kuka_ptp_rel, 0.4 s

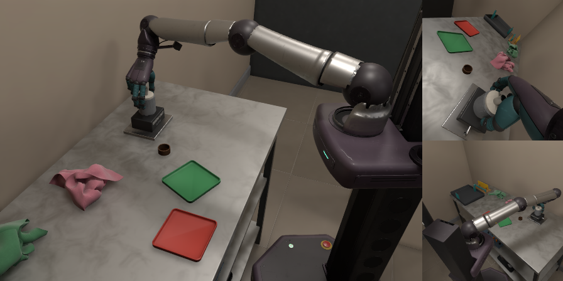R joints 37 83 7 14 28 93 -106, 651 -295 112, 0 0 -100, 34 94 0, 66, tips 15 6 124, 24 87 125, 6 87 126, -10 40 66, -22 40 59. Torso joints 729. Base. Camera 482 784 766, -4 -79 -61, -100 4 2

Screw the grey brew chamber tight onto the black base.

GRIP(55.9)
SET_thumb({thumb_x 0.6, thumb_y 5.1, thumb_z 0.0})
SET_index({index_x -0.1, index_y -6.2, index_z 0.1})
SET_middle({middle_x 0.0, middle_y -4.8, middle_z 0.0})
